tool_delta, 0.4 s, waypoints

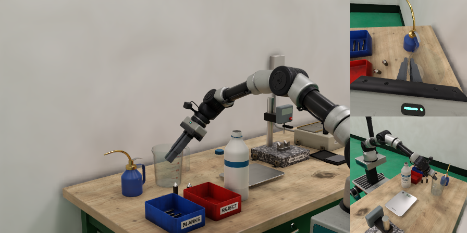R -33 567 1732, -64 75 -17, -32 -5 95, 9. Camera 689, 0 23 97, 100 2 0

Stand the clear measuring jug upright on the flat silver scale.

R523502462500500500491
